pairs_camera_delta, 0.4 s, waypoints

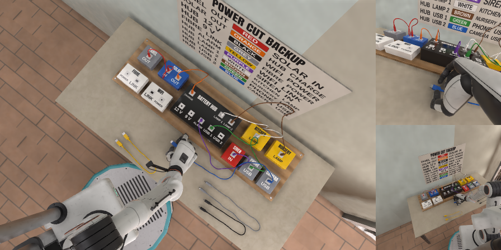R -62 96 1271, -25 -15 96, 66 -75 5, 11, tips 25 44 154, 25 90 157, 9 62 106, -14 57 94, -30 56 85. Base. Camera 1277, 0 -15 -99

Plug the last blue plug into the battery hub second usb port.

position x=+0 y=+1 z=+7 rotation rx=+0.0 ry=+0.1 rz=+0.1 grip=-1 thumb thumb_x=+0 thumb_y=+0 thumb_z=+0 index index_x=+0 index_y=+0 index_z=+0 middle middle_x=+0 middle_y=+1 middle_z=-1 ring ring_x=+0 ring_y=-1 ring_z=-1 little little_x=+1 little_y=+0 little_z=+0
